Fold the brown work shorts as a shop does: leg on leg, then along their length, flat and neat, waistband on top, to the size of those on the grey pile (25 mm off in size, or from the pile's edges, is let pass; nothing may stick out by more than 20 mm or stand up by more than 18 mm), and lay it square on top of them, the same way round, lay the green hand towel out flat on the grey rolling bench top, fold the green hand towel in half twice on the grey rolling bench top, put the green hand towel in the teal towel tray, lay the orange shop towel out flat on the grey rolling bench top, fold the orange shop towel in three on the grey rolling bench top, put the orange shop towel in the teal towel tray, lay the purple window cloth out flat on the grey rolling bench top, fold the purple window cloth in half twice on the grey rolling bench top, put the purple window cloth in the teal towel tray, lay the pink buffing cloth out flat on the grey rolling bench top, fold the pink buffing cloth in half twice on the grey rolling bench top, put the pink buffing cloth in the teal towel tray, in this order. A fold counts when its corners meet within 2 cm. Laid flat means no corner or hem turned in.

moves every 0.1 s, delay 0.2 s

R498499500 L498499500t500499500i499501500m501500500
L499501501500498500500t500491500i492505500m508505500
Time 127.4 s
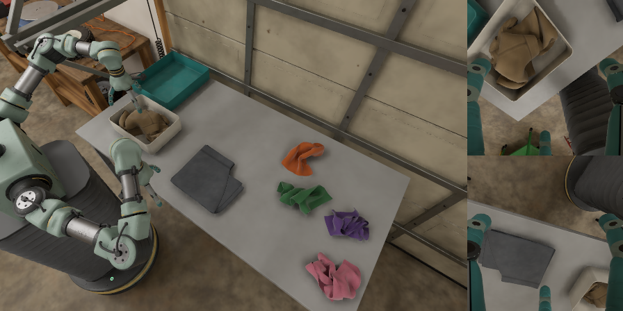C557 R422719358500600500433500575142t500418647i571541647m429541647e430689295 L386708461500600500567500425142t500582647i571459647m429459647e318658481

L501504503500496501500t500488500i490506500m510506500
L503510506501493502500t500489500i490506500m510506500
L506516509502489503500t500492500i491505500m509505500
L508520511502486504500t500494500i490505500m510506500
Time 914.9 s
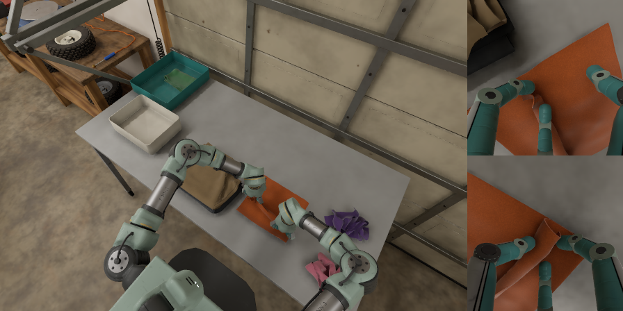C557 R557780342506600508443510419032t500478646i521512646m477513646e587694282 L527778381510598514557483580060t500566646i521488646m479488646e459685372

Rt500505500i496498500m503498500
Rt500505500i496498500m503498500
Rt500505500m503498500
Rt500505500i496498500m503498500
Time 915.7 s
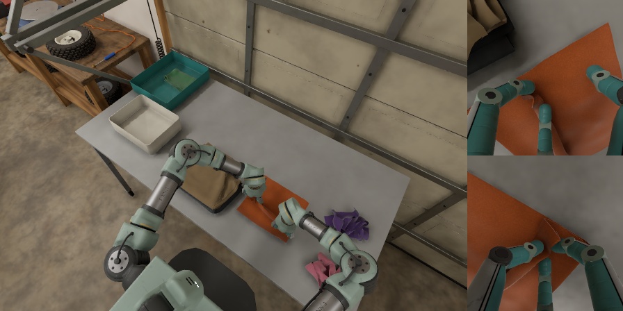C557 R557780342506600508443510419014t500490647i513508646m484509646e587694282 L527778381510598514557483580060t500566646i521488646m479488646e459685372

Rt500505500i496497500
Rt500505500i496497500m504498500
Rt500506499i495497499m504498500
Rt500506499i494496499m504498500
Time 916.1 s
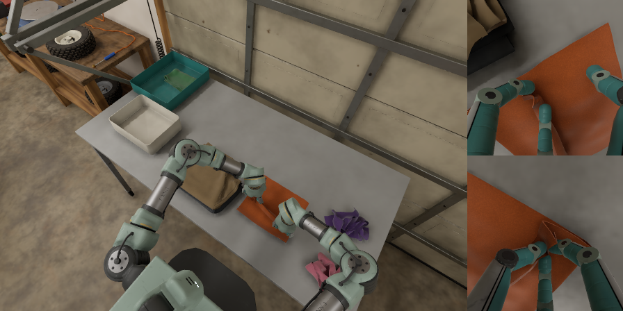C557 R557780342506600508443510419006t500494648i510507648m488507647e587694282 L527778381510598514557483580060t500566646i521488646m479488646e459685372

Rt500503498i498498498m505497499
Ri498498498m506497499
Rm506496499
R499499499t500507497i494496497m505497497
Rt500511495i490493495m508495494
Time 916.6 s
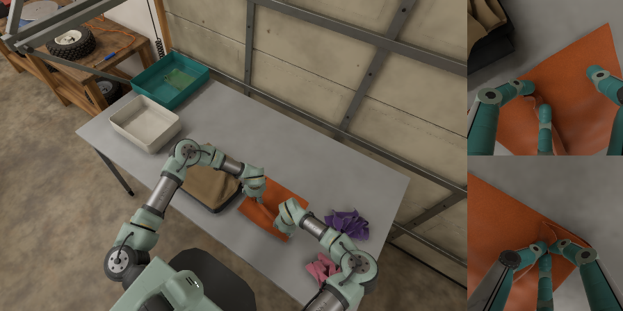C557 R557780342506600508443510419005t500494648i510507648m489506648e587694282 L527778381510598514557483580060t500566646i521488646m479488646e459685372

Rt500512494i488493494m510494493
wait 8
R499498499500500501500
R500496499499500501500
R500494500497500502500
R501491501496500503500
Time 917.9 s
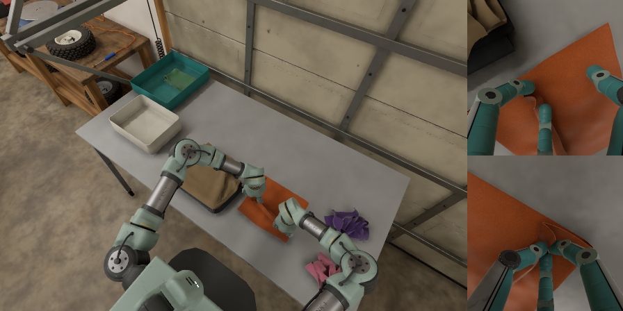C557 R556780342505600508443510419004t500495648i509507647m490507648e587694282 L527778381510598514557483580060t500566646i521488646m479488646e459685372

R502490503495501504500
R503490504494501504500
R504491506493500505500
R505492507493500505500
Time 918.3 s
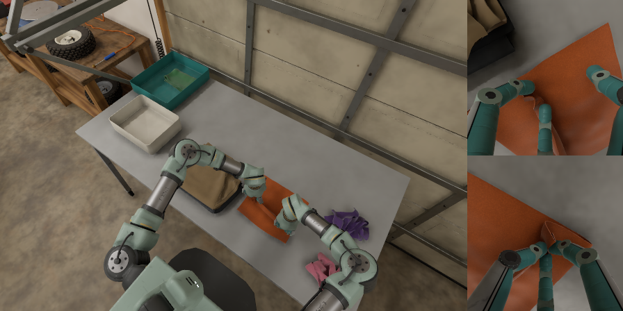C557 R557777343501600501442502419004t500495648i509507648m490507648e586693283 L527778381510598514557483580060t500566646i521488646m479488646e459685372

R506494508494500504500
R506495508495500504500
R506497507495500504500
R505498507494500504500
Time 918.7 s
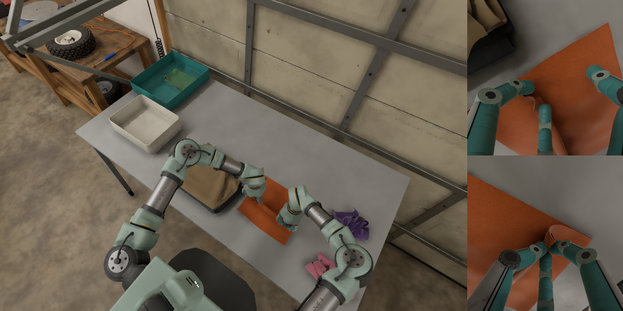C557 R559775346495600493442492419004t500495648i509507648m490507648e583693286 L527778381510598514557483580060t500566646i521488646m479488646e459685372

R506500507494500504500
R506502508494500504500
R506503507494500504500
R505503507494500504500
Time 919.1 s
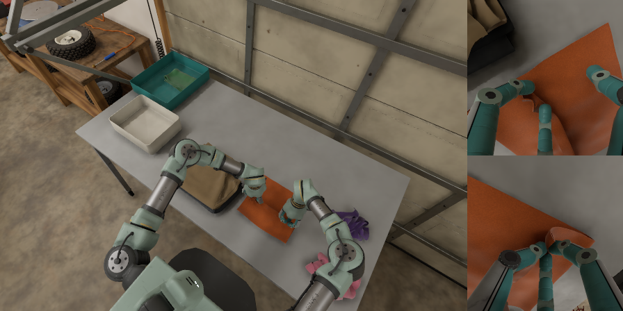C557 R561775349490598486443482420004t500495648i509507648m490507648e579695291 L527778381510598514557483580060t500566646i521488646m479488646e459685372

R505504506494500504500
R505506505495500504500
R505507504495500504500
R504506503495500503500
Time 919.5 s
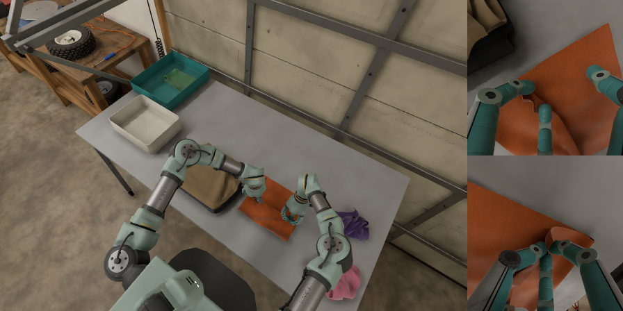C557 R563777351484596478444473422004t500495648i509507648m490507647e573699296 L527778381510598514557483580060t500566646i521488646m479488646e459685372

R502504502496500503500
R500502501497500502500
R500500499
hold
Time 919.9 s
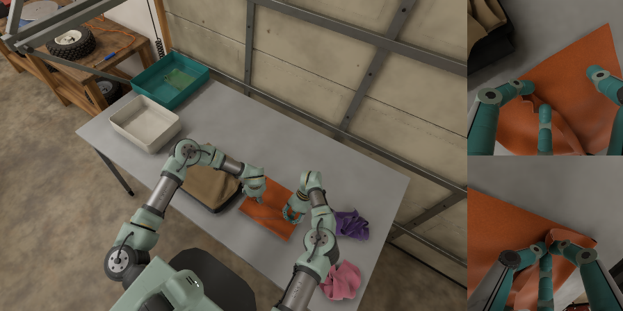C557 R565779353480594473445466423004t500495648i509507648m490507647e566704301 L527778381510598514557483580060t500566646i521488646m479488646e459685372

hold
hold
hold
hold
